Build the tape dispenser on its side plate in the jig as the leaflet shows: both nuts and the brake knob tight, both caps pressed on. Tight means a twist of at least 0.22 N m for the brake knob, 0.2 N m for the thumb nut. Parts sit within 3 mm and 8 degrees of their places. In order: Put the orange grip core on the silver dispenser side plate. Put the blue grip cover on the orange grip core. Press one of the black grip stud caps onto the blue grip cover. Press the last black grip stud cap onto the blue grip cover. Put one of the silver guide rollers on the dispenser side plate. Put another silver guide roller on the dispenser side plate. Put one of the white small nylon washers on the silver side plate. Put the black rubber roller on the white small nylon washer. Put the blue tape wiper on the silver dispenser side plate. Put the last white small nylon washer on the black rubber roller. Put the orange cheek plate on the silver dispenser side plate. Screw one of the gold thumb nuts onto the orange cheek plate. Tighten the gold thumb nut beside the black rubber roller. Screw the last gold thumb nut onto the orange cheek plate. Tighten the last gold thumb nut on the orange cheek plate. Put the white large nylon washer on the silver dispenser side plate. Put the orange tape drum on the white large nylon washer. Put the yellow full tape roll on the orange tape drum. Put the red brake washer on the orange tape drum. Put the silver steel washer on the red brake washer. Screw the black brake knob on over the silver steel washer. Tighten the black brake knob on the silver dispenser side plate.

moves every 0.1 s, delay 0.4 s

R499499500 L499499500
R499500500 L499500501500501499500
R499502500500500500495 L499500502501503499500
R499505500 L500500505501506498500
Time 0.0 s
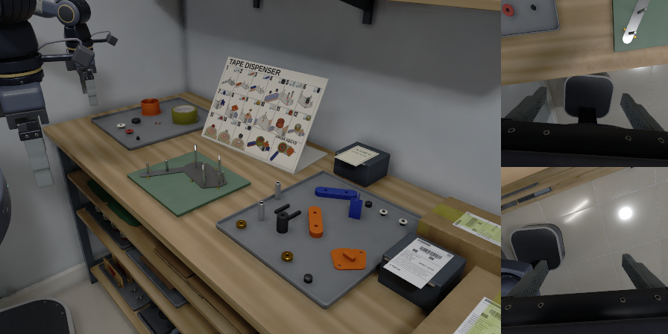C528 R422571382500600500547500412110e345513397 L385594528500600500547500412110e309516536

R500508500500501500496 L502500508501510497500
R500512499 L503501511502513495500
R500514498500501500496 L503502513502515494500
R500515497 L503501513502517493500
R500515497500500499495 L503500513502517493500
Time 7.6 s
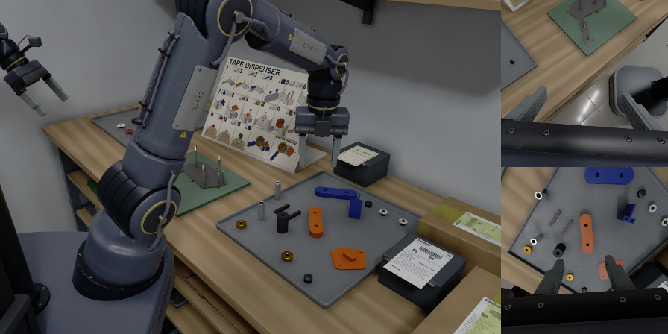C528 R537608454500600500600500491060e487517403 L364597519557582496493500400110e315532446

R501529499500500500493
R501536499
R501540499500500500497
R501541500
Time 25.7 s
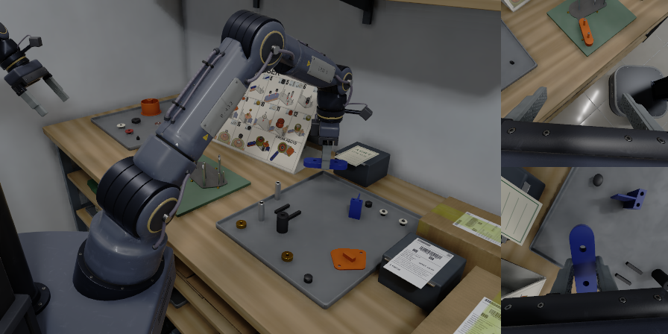C528 R543623488501600501487501401030e498533433 L364597519557582496493500400110e315532446

R454500510500495500500
R452499510500495500500
R453498510500495500500
R451498510500495501500
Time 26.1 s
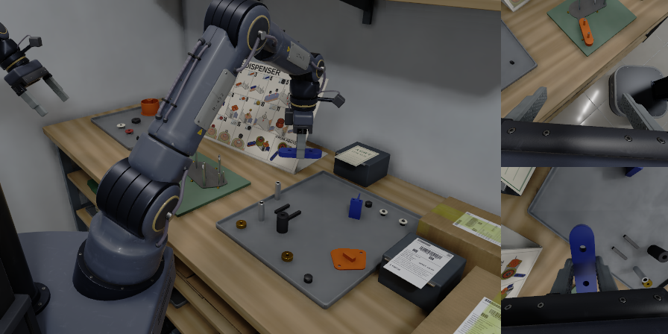C528 R527620492500600500493500400030e492528430 L364597519557582496493500400110e315532446

R452498509500496501500
R453497509501496500500
R452498510501495500500
R450499510500495500500
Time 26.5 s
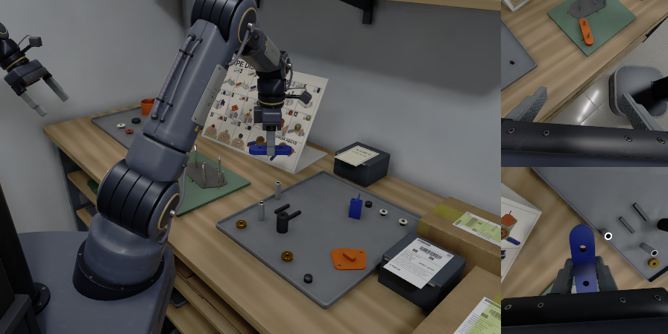C528 R507620497500600500501500400030e486524431 L364597519557582496493500400110e315532446

R453500509500495501500
R454500508500495501500
R455500509500495500500
R454500510500495500500
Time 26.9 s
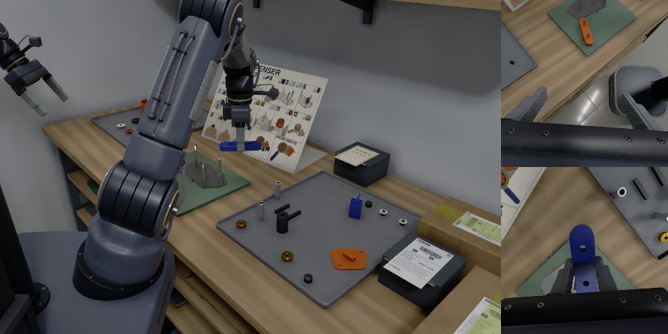C528 R487620501500600500507500400030e481523433 L363597519557582496493500400110e315532446

R455500510500495500500
R455499510500495500500e486505515
R454499510500495500500
R454499511501495501500
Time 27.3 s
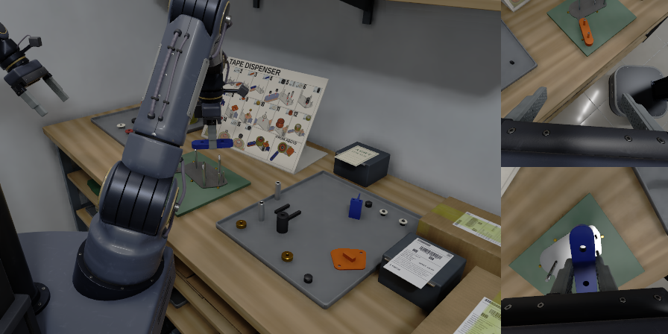C528 R466620506500600500515500401030e475523437 L363597519557582496493500400110e315532446

R455498511501495501500
R457499511500496500500
R463504509500496500500
R469509507
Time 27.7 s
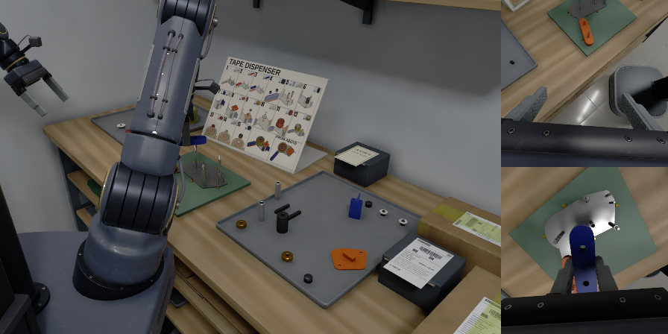C528 R449620510500600500522500402030e468525443 L363597519557582496493500400110e315532446

R481514504501498500500
R490518501
R496521499
R499519499
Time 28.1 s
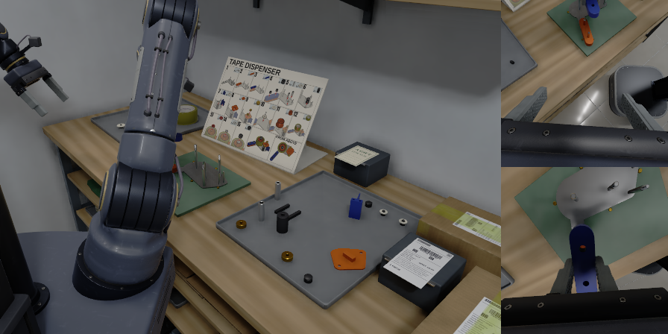C528 R432622515500600500527500404030e460528450 L363597519557582496493500400110e315532446

R500516499
R500512498
R500508499
R501505499
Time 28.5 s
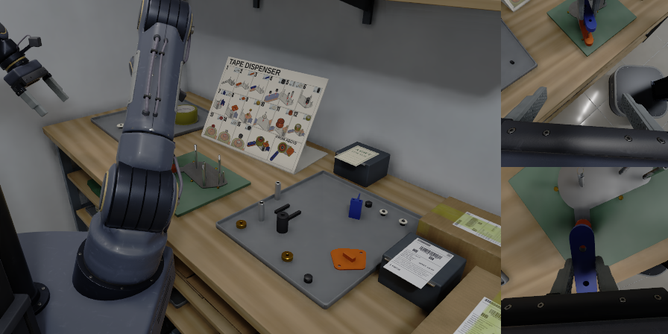C528 R430630516500600500528500404030e458531453 L363597519557582496493500400110e315532446

hold
R500500499
hold
hold
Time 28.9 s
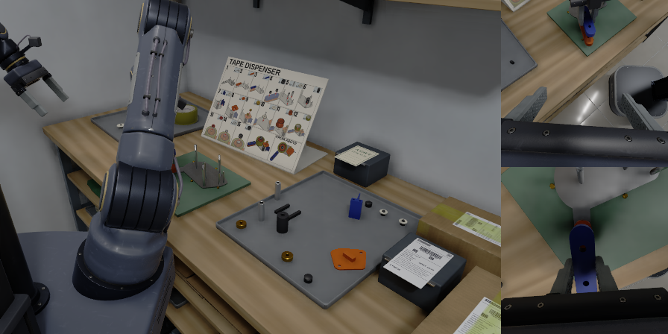C528 R430634515500600501528500404030e457533455 L363597519557582496493500400110e315532446

hold
hold
R501499499
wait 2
R501501499
R502503498
R501505498
R500505498
R500505499
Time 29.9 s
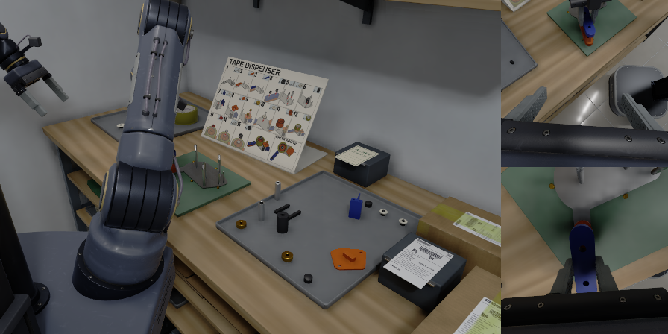C528 R430634515500600501528501404030e457533455 L363597519557582496493500400110e315532446

R500504499
R500504499
R500505499
R501506500
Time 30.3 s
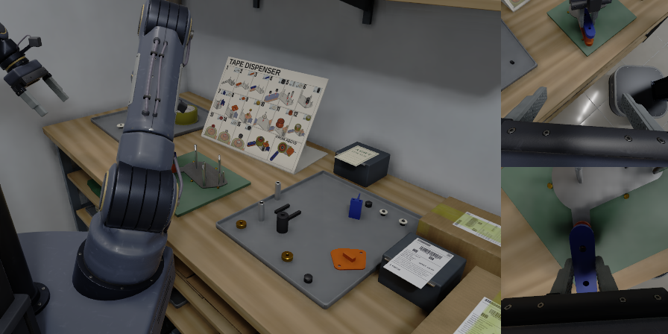C528 R430637515500600501528500404030e457533456 L363597519557582496493500400110e315532446

R501506500
R501507499
R501507499
R500506499
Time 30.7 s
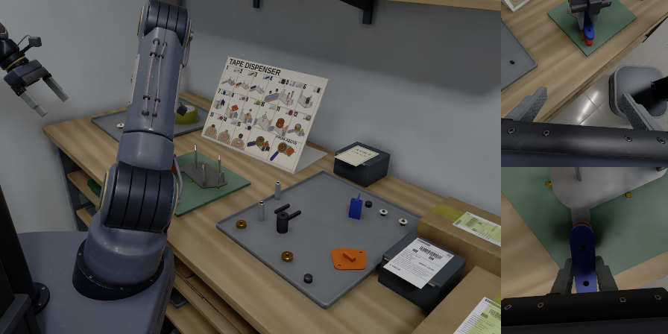C528 R430639515500600501528501404030e457534457 L363597519557582496493500400110e315532446

R500504499
hold
hold
R500500499
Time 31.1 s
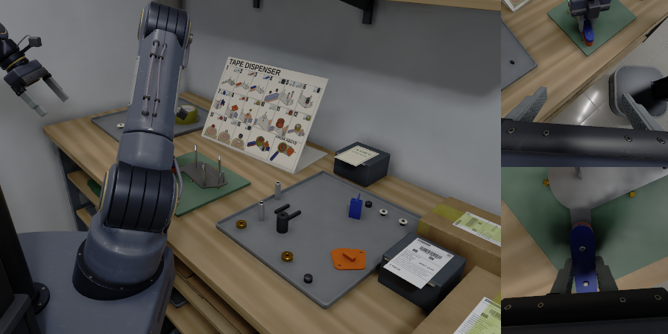C528 R430642515500600501528500404030e456536458 L363597519557582496493500400110e315532446

hold
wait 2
R501499499500500500516
hold
hold
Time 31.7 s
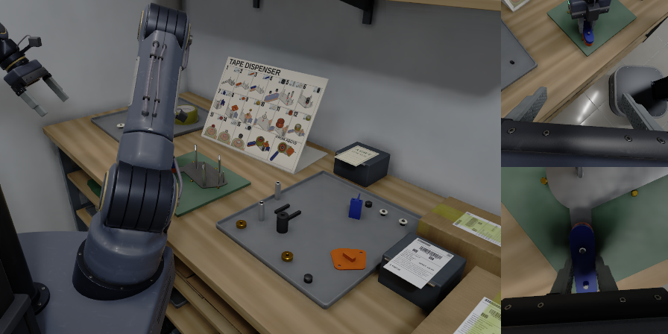C528 R430643515500600500528500404030e456536459 L363597519557582496493500400110e315532446

hold
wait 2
R500497498
R501493498e505500499
R501485498e506496496
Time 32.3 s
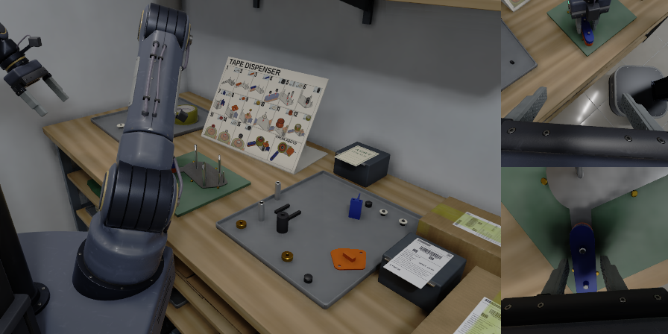C528 R430643515500600500528500404046e456536459 L363597519557582496493500400110e315532446

R501476499
R502470496
R507469491
R514471484
R521477477
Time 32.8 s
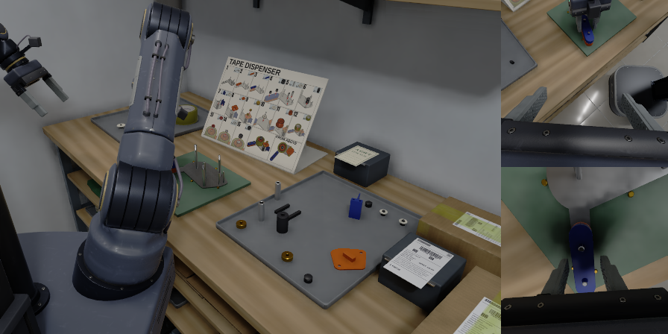C528 R430639515500600500528500404046e458534456 L363597519557582496493500400110e315532446

R528483470
R531490467
R532494465499500500503
R532497464
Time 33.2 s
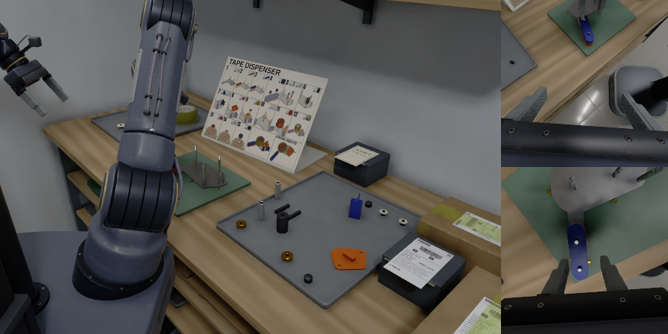C528 R435626509500600501528501404046e462526447 L363597519557582496493500400110e315532446

R533499464
R533501463
R531502464500500500495
R530502464
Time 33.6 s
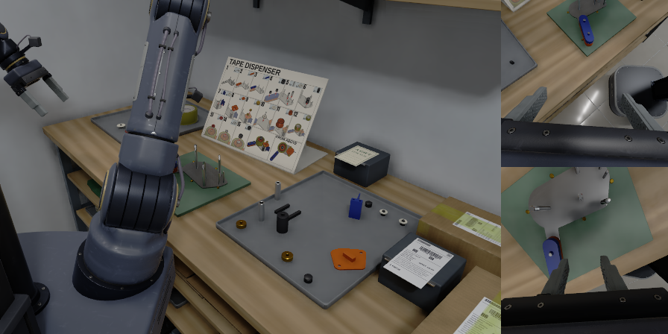C528 R447623497500600500528500404046e471520434 L363597519557582496493500400110e315532446

R530502464500500500493
R531501464
R531500464
R531501464
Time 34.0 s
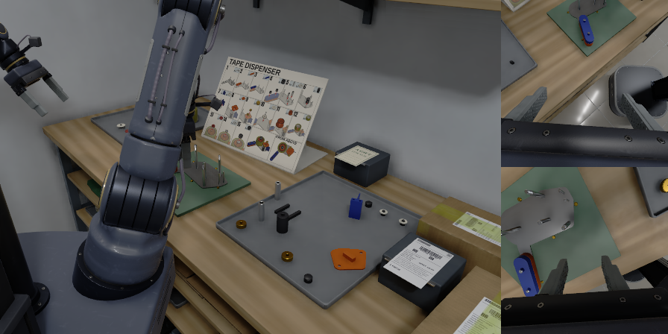C528 R461624480500600501528501404049e477516420 L363597519557582496493500400110e315532446

R531502465
R531502466
R533501465499500500497
R532501465499500500507
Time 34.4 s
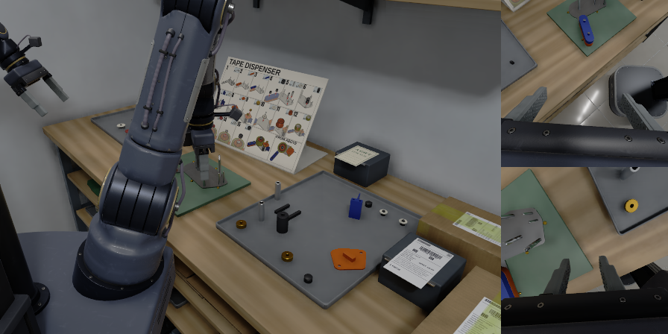C528 R472624467499600501528501404042e480514405 L363597519557582496493500400110e315532446

R532501465
R532500465500500499500
R532500466
R532500465
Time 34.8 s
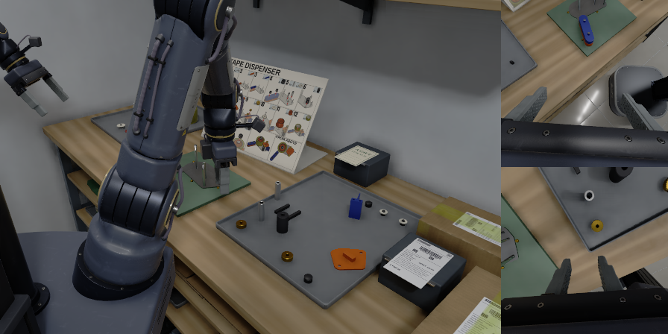C528 R487625451499600500528500404039e480514393 L363597519557582496493500400110e315532446

R532501465500500500503
R532502465
R532503466499500499494
R532506465
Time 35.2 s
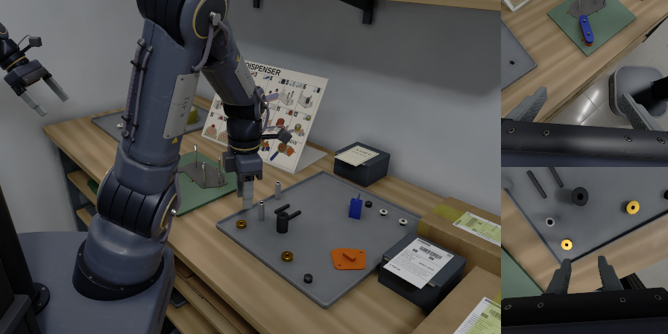C528 R499625438499600500528501404039e477514383 L363597519557582496493500400110e315532446

R532511465
R530517467500500500504
R526520472
R523522476
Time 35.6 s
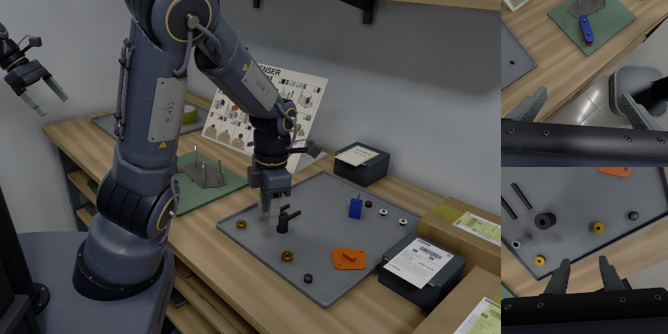C528 R512626424500600500528500404042e475513382 L363597519557582496493500400110e315532447

R518522481
R513521486
R507520491
R504519495
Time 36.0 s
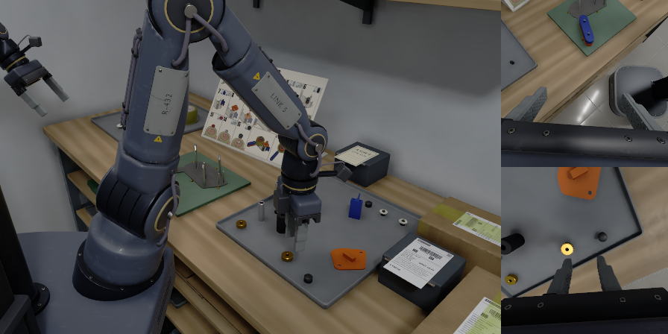C528 R524634411499600500528501404036e480514396 L364597519557582496493500400110e315532447

R502518499
R500516500
R499512499
R499507499
